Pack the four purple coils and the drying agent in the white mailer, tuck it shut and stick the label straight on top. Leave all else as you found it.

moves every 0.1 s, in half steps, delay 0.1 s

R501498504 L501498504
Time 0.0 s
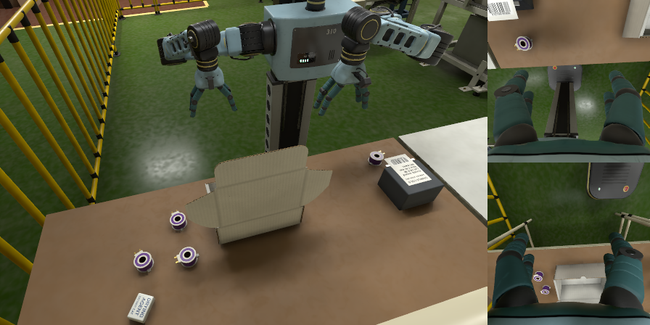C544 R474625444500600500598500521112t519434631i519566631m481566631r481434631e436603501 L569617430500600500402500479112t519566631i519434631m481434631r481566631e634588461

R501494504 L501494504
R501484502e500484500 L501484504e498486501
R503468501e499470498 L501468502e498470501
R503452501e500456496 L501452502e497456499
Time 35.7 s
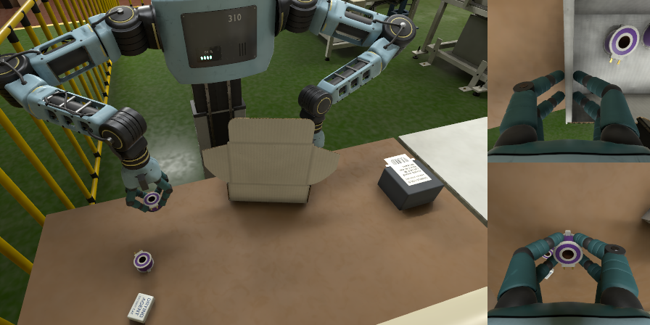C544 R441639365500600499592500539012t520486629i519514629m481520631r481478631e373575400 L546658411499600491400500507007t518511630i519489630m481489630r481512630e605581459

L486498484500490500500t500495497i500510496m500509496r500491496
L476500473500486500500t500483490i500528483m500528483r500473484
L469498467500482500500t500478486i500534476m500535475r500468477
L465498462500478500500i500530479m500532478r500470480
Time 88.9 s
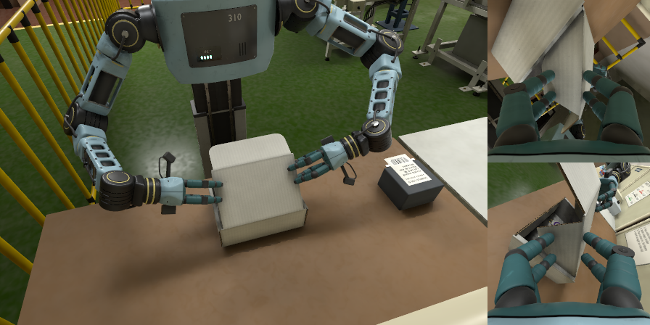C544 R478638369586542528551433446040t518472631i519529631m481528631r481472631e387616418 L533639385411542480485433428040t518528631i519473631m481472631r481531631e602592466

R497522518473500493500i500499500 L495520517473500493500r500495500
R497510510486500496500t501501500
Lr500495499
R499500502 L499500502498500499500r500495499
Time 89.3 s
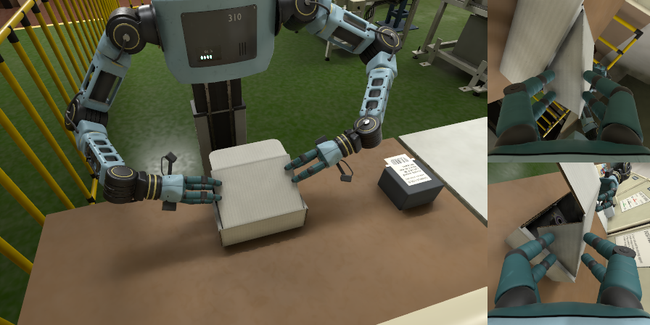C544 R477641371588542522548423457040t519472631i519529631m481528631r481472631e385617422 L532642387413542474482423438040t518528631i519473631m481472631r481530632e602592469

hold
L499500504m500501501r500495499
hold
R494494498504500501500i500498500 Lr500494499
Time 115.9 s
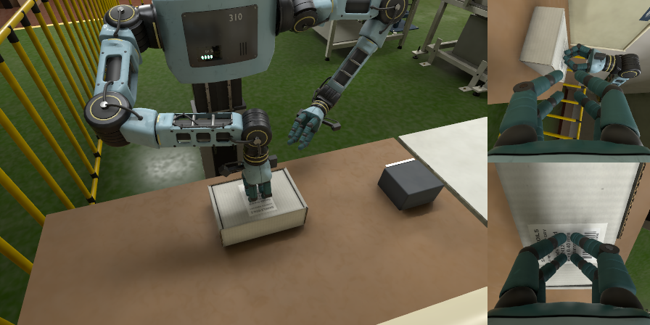C544 R506649376501600500473501596004t519489631i519510631m481510631r481490631e429588379 L540640420444515419498401484015t518516631i519484631m481484631r481516631e606568488

hold
Rt500501500i500497499m500497499r500503499
Rt500505498i500491496m500491496r500508497 L498498499
R497500503t500509496i500486493m500486493r500513494
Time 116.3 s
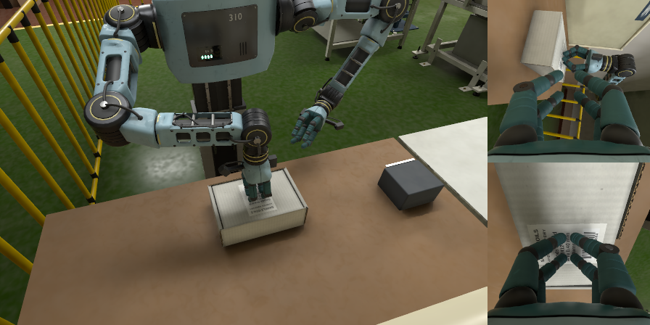C544 R506649376501600500472501596001t518490630i519507630m481507630r481492630e429588379 L540640420444514418498401485015t518516631i519484631m481484631r481516631e606568488

R498488508t500500501i500503501m500503501r500498501e501488496
R495476517
R498502499e502502501
Re503514505
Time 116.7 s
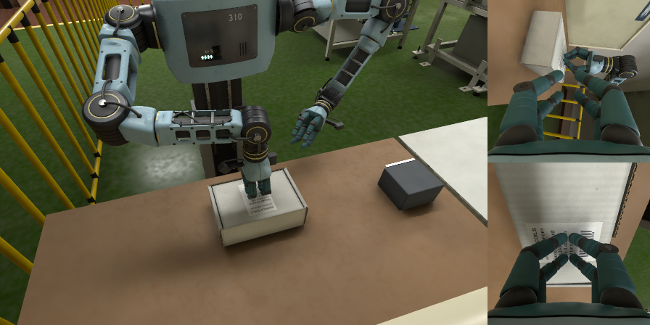C544 R506648378501600500472500596002t518490631i519509631m481509631r481491631e429587378 L540639420444514418498401485015t518516631i519484631m481484631r481516631e606568488

R498514491500500500500
hold
hold
R495490505
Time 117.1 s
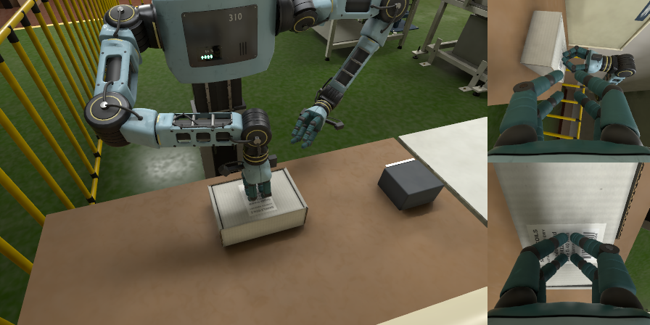C544 R506649377501600500472500596002t518491631i519510631m481510631r481491631e429588379 L540639420444514418498401485015t518516631i519484631m481484631r481516631e607568488

R493480512t500498500
R489480532t500498500
R485488550t500499500
R487502550
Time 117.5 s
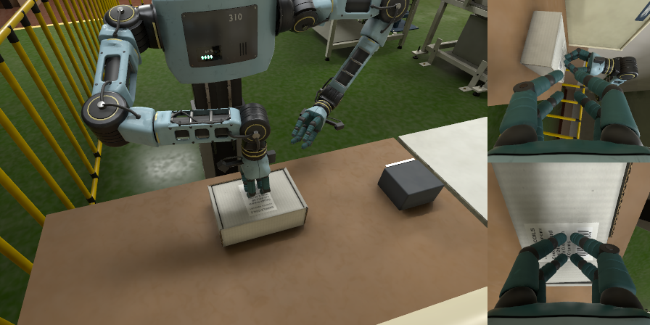C544 R504647381501600500472501596004t518489631i519510631m481510631r481490631e428588378 L540639420444514418498401485015t518516631i519484631m481484631r481516631e606568488

R490512539t500501500
R492520521499500502500
R495522511
R497516505
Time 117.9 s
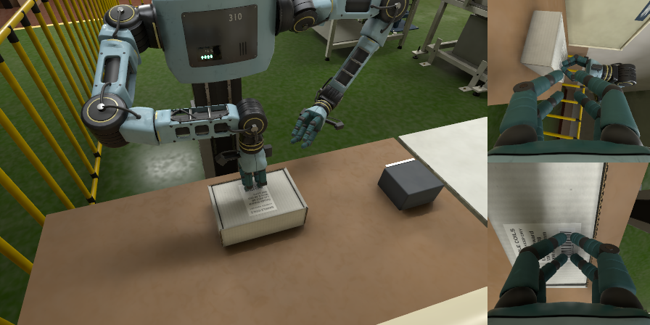C544 R503649385500600499472501596003t518490631i519510631m481510631r481490631e427590379 L540639420444514418498401485015t518516631i519484631m481484631r481516631e606568488

R497508503
hold
Rt500499501r500499501
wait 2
R497476503t500485500i500513500m500513500r500485500 Lt500512500i500488500m500488500r500512500
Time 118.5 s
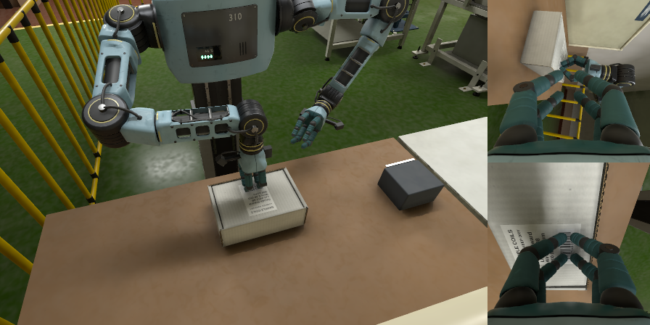C544 R503649385500600499472501596003t518490631i519510631m481510631r481490631e427590379 L540639420444514418498401485015t518516631i519484631m481484631r481516631e606568488

R493446502t500470499i500525500m500524500r500469499 Lt500524500i500476500m500476500r500524500
R478424490t500462498i500534500m500534500r500460498 Lt500530500i500470500m500470500r500530500
R455422476t500475500i500528500m500528500r500472500
R430428461t500489500r500486500 Li500487499
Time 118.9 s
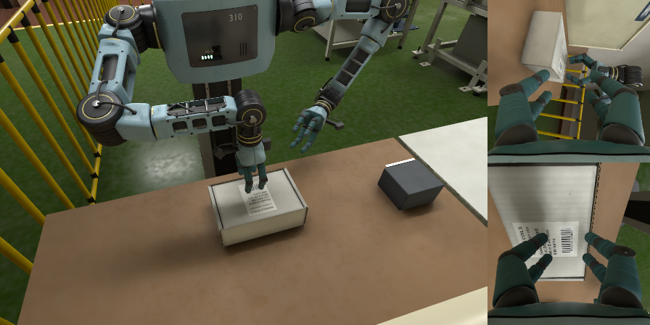C544 R500639384500600499472501596070t518454631i519540632m481540632r481455631e424586378 L541640420444514418498401485071t518545631i519457632m481457631r481543632e607568488

R410436451r500497500
R397442446e403460505
R393446443
R394446441
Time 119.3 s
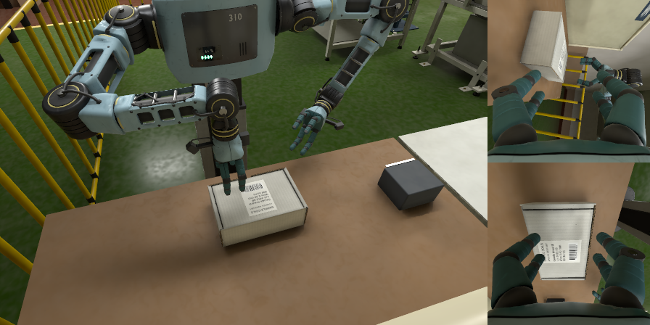C544 R485629375501600499472501596080t518452631i519548631m481548631r481452631e408579378 L540639420444514418498401485080t518548631i519452631m481452631r481548631e607568488

R401450445
R430464461
R462480480
hold
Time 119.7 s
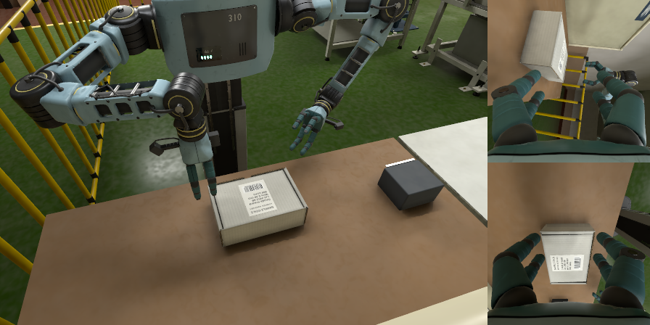C544 R472623367501600499472501596080t518452631i519548631m481548631r481452631e397576381 L540639420444514418498401485080t518548631i519452631m481452631r481548631e607568488

hold
hold
hold
hold
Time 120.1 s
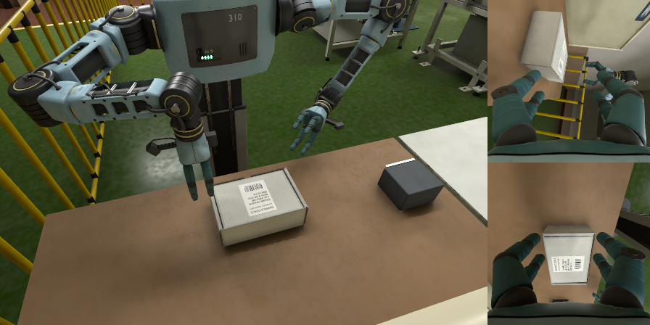C544 R472622367500600499472501596080t518452631i519548631m481548631r481452631e397575381 L540639420444514418498401485080t518548631i519452631m481452631r481548631e607568488

hold
hold
hold
hold
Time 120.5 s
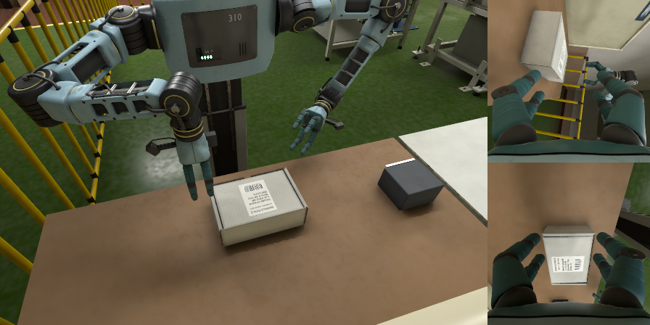C544 R472622367500600499472501596080t518452631i519548631m481548631r481452631e397575381 L540639420444514418498401485080t518548631i519452631m481452631r481548631e607568488

hold
hold
hold
hold
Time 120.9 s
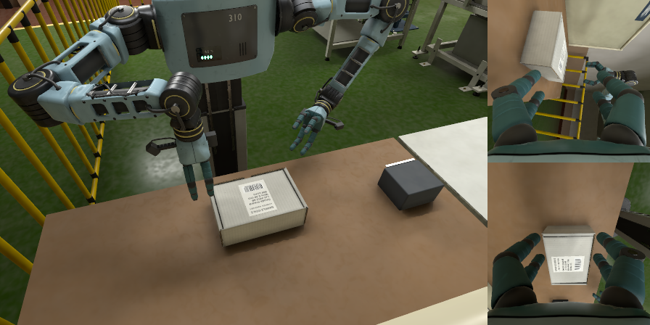C544 R472622367500600499472501596080t518452631i519548631m481548631r481452631e397575381 L540639420444514418498401485080t518548631i519452631m481452631r481548631e607568488

done
